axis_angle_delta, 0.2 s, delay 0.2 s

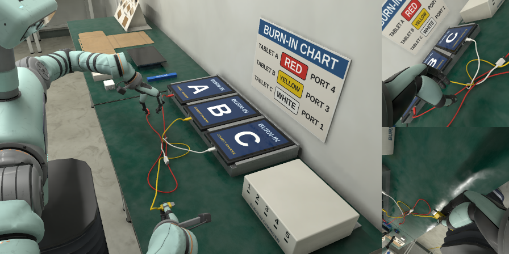R 355 -185 113, 14 99 0, 0 0 -100, 2, tips 12 32 104, 15 47 105, 4 47 105. L 439 249 128, 0 -2 -100, -99 15 0, 26, tips 13 -20 105, 18 -58 105, 3 -59 105. Base. Camera 226 -683 720, 30 76 -58, 93 -36 0

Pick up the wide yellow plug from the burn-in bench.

right position: -0.2 0.4 -1.9; rotation: -0.98 -0.18 0.02 0.1; gripper: 0.0; thumb: 0.4 2.4 -1.1; index: 0.1 -1.8 -0.8; middle: 0.0 -0.8 -0.4
left position: 0.0 -6.2 -1.3; rotation: -0.72 -0.04 0.69 4.2; gripper: 2.8; thumb: 0.0 0.1 0.0; index: 0.0 -0.1 0.0; middle: 0.0 -0.1 0.0
base: 0.0 0.0 0.0
